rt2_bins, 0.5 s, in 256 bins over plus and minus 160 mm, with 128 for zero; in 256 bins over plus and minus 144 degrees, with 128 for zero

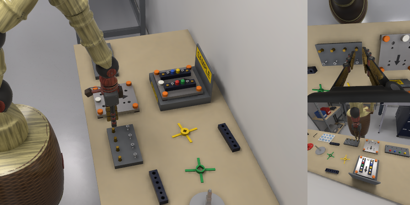R 418 115 80, 1 1 -100, 0 100 1, 24. Base. Camera 308 -1055 1298, 17 70 -69, 97 -23 0

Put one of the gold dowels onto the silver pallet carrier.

0 125 122 121 128 128 128 209 128 128 128
